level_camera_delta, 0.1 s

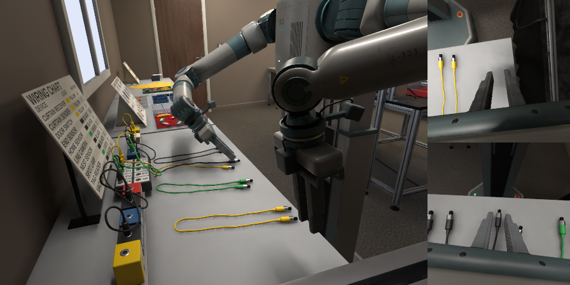R 44 411 919, 64 76 10, 15 0 -99, 25. L 164 320 400, 16 99 5, 26 0 -96, 24. Base. Camera 447, -2 36 93, 100 6 0

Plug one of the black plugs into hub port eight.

R500516500500500500497 L500500500 B500500500
